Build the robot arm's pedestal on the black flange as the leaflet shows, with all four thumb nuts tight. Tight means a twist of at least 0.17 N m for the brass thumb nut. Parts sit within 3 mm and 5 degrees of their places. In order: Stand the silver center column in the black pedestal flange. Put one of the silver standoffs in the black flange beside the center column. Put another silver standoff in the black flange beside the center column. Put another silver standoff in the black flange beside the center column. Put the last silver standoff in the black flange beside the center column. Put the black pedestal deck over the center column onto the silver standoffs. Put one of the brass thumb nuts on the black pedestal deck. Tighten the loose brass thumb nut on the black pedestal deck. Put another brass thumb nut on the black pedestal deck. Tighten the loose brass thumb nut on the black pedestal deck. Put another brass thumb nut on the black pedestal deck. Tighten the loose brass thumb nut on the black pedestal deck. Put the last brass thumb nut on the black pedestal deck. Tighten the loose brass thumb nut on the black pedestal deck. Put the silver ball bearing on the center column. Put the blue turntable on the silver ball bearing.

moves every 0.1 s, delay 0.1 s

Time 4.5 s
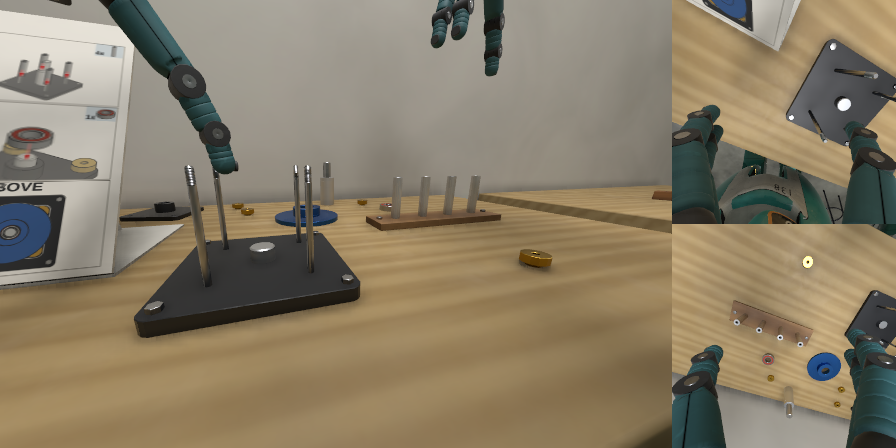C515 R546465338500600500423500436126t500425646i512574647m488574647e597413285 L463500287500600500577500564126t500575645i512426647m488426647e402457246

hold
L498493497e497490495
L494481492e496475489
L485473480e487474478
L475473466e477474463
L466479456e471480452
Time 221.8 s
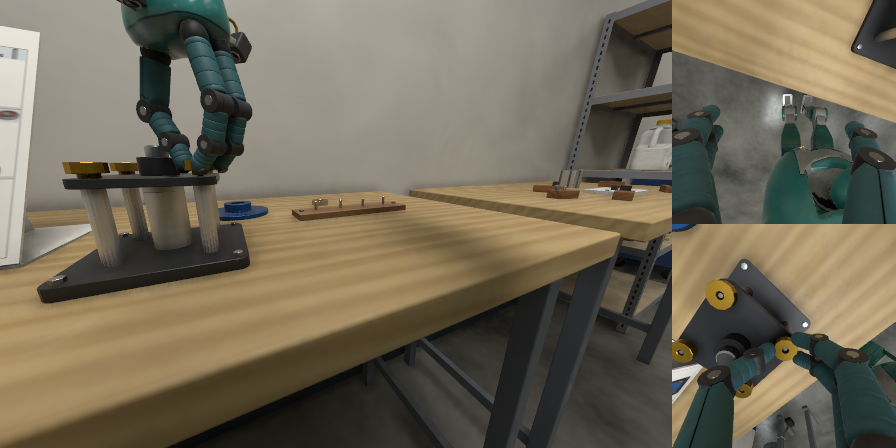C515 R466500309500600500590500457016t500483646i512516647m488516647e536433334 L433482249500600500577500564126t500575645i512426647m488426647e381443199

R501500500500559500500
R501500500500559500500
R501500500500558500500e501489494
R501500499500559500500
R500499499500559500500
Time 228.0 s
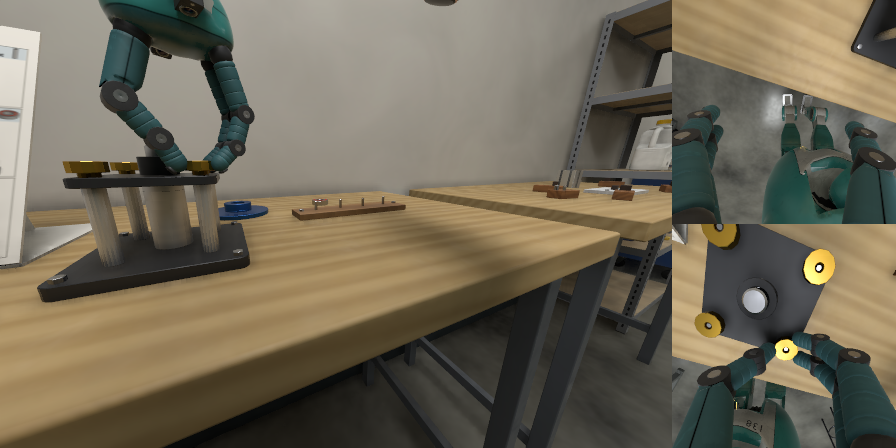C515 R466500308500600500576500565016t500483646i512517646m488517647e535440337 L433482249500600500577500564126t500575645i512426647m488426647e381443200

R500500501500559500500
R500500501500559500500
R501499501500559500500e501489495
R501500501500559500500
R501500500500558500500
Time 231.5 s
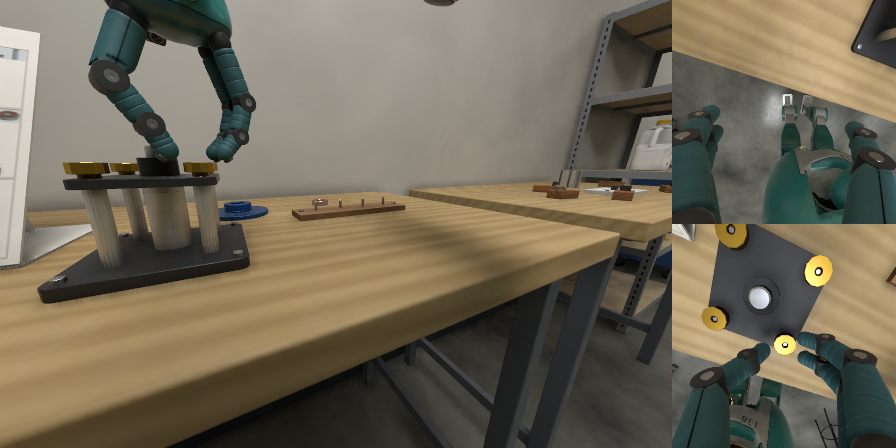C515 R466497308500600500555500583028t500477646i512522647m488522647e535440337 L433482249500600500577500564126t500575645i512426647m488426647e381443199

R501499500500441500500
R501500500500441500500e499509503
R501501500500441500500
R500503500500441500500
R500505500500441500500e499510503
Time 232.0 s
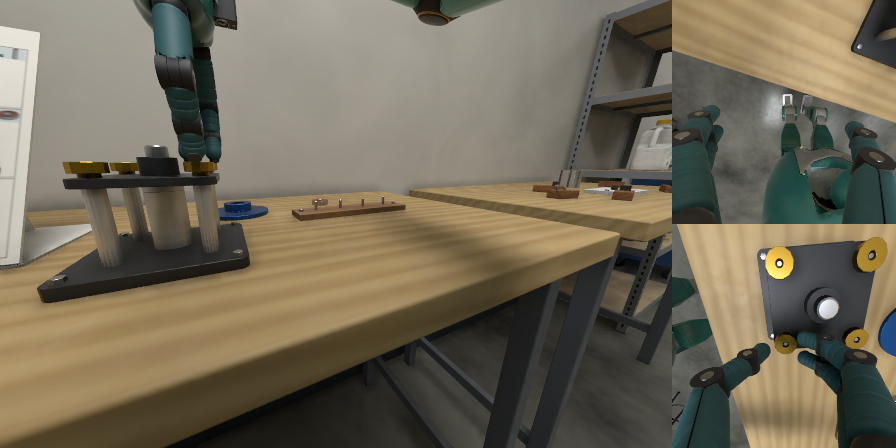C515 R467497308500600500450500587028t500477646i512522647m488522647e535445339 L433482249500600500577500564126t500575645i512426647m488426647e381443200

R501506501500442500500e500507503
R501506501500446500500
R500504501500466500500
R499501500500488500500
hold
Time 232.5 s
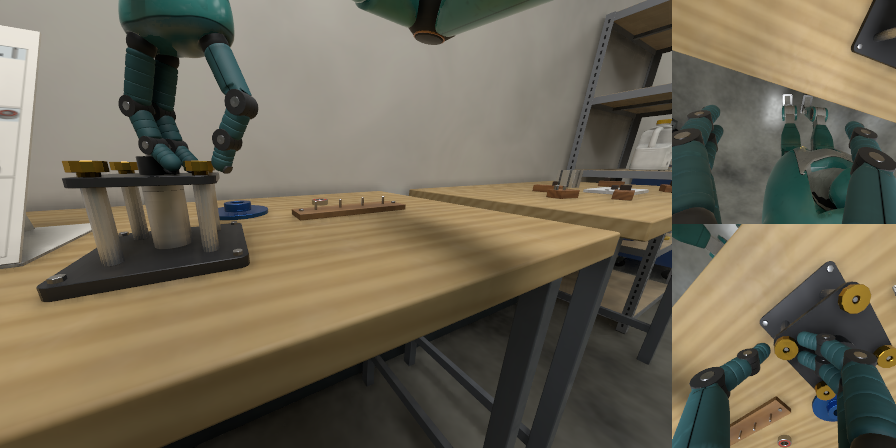C515 R467500308500600500402500519028t500477646i512522647m488522647e534450340 L433482249500600500577500564126t500575645i512426647m488426647e381443200

hold
Rt500505500i500496500m500495500
Rt500506500i500495500
Ri500495500m500494500
Rt500506500i500495500m500494500
R500500500500504500500t500501500i500495500m500499500
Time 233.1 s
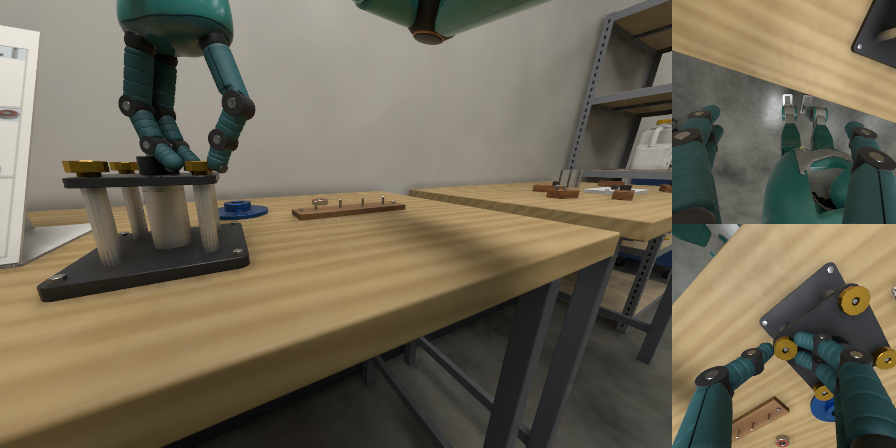C515 R467499308500600500402500519020t500481646i512518647m488518647e534450340 L433482249500600500577500564126t500575645i512426647m488426647e381443200

R500500500500524500500t500506498i500496499m500496498
R500501500500546500500t500515493i500490496m500489495
R500500499500557500500t500522490i500486494m500483493e502491499
R500500499500558500500t500518492i500488495m500486495
R499500500500559500500t500519491i500486494m500484494e502489497
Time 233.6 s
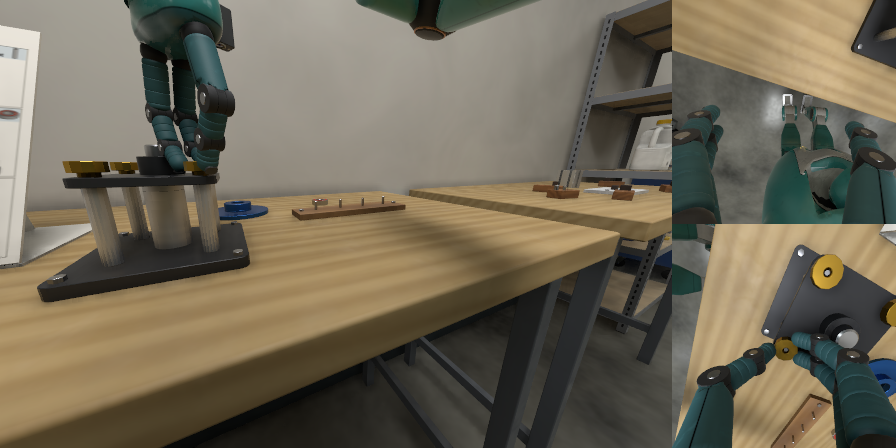C515 R467500308500600500428500569016t500483645i512516647m488517646e534448340 L433482249500600500577500564126t500575645i512426647m488426647e381443199

R499500500500559500500t500521490i500484493m500483493
R499499500500559500500t500522489i500483493m500482493
R500500500500559500500e501491497
R500500500500559500500
R500500500500559500500
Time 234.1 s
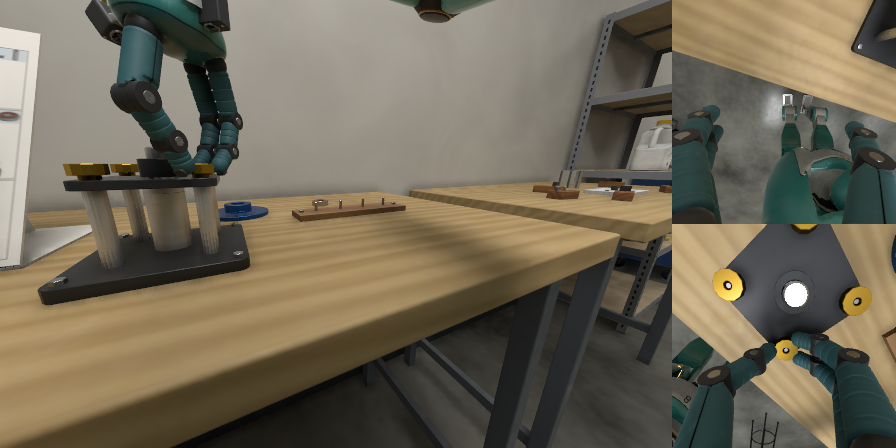C515 R466500308500600500529500596015t500484645i512516646m488516646e535443338 L433483249500600500577500564126t500575645i512426647m488426647e381443199

R500500500500559500500e501489496
R500499500500559500500
R500499500500559500500
R500500500500558500500
R501500500500558500500e502490496
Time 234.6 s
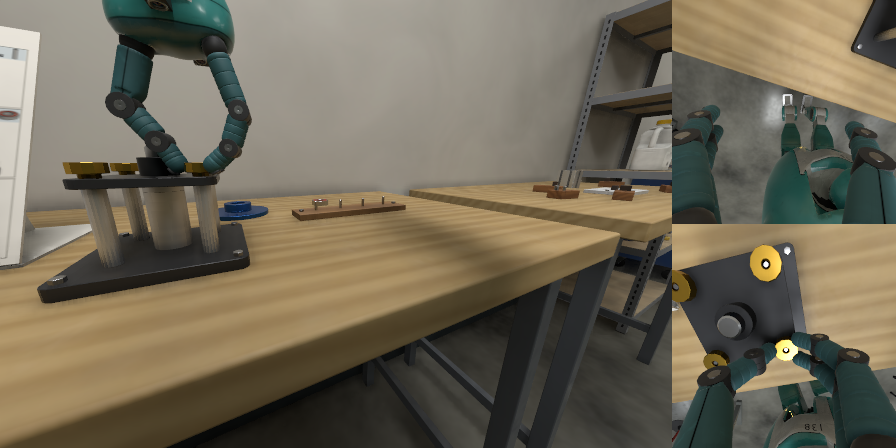C515 R466500308500600500599500516015t500484645i512516646m488516646e535438336 L433482249500600500577500564126t500575645i512426647m488426647e381443199

R501499500500557500500
R501500500500551500500
R501500500500543500500
R501499499500535500500e500492496
R500499499500527499500
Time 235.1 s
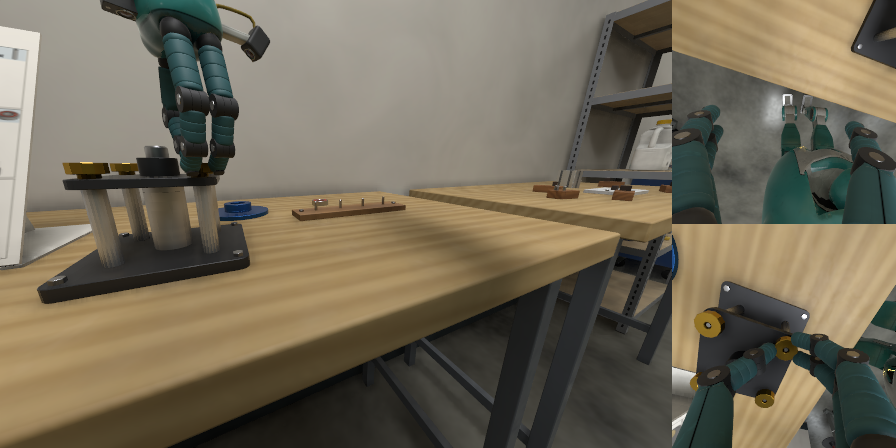C515 R466500309500600500569500428015t500484645i512515646m488516646e536434335 L433482249500600500577500564126t500575645i512426647m488426647e381443199

R500499499500515500500
R500499499500506500500
hold
hold
R500499499500514500500
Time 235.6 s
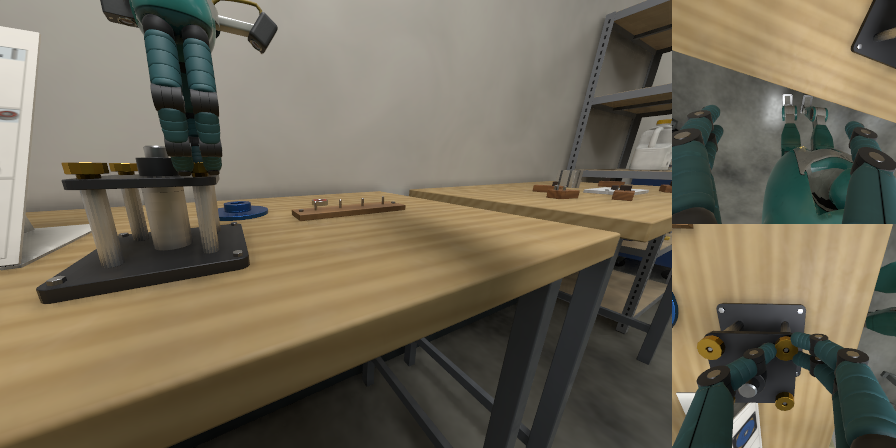C515 R466500309501600500548499412015t500483645i512515646m488516646e536432334 L433482249500600500577500564126t500575645i512426647m488426647e381443199

R500499499500526500500
R499499498500520501500i500486494
hold
Ri500489495m500480492
hold
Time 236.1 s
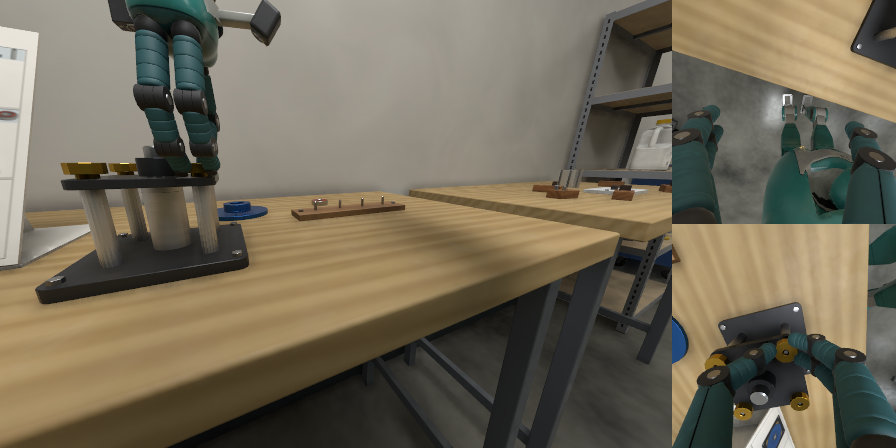C515 R467500309500600500524500403014t500484645i512512645m488517647e536432333 L433482249500600500577500564126t500575645i512426647m488426647e381443199

Rt500517492i500492496m500485494
R498498498t500506498i500497499m500495499
R498496498t500499500i500501500m500501500
R497489499t500498500i500502500m500502500
R498481501t500498500i500504500m500503500
R501480509t500496500i500504500m500505500
R505485521500499500500t500488500i500514501m500511500
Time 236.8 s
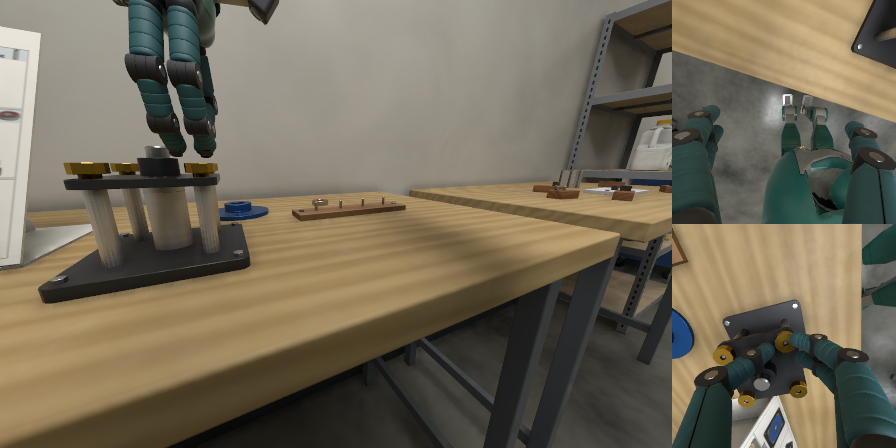C515 R467495310500600500524500403020t500481645i512515646m488520647e537430333 L433482249500600500577500564126t500575645i512426647m488426647e381443200

R510493536t500484500i500519501m500515500e517503503
R513500549500498499500t500486500e521507505
R514506555i500510500e520510506
R515510556501498500500i500505500
R515512555
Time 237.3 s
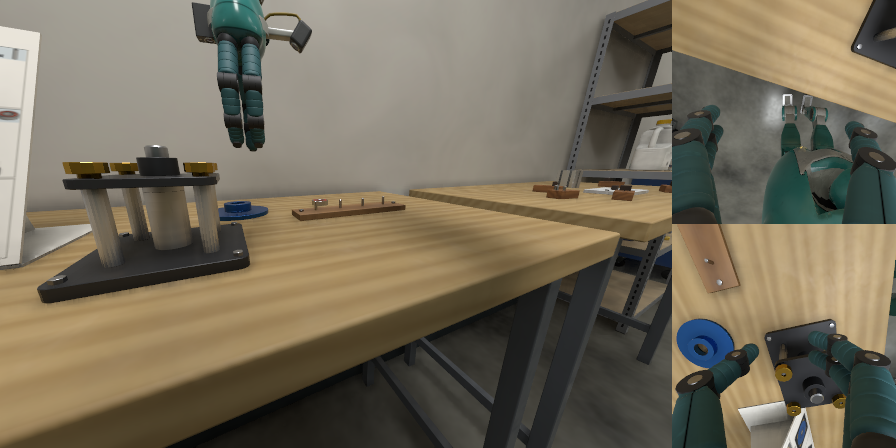C515 R473493333500600499526499404053t500464646i512534647m488535647e546433335 L433482249500600500577500564126t500575645i512426647m488426647e381443199

R514514555501498500500
R513515554
R514515554500498500500
R513515553
R513515552501499500500
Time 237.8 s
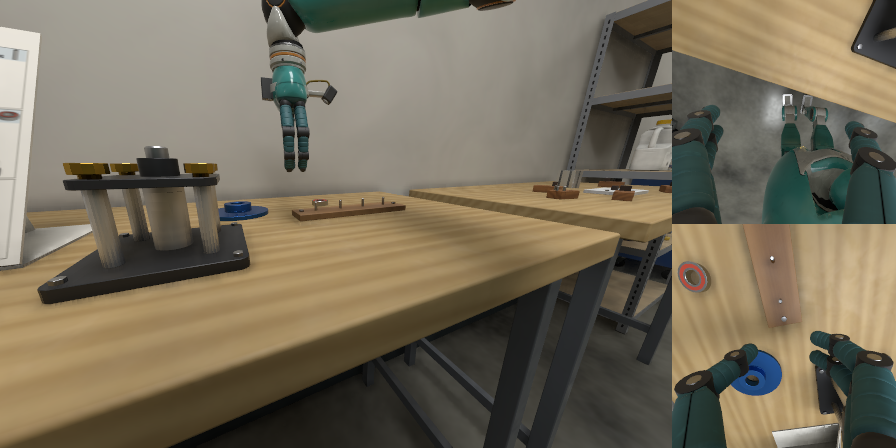C515 R481501363500600499530499405055t500463646i512535647m488535647e551441338 L433482249500600500577500564126t500575645i512426647m488426647e381443199

R513516552501498500500
R513516552501498500500e486513504
R513515548e484512503
R511512543501499500500
R507508531501498500500
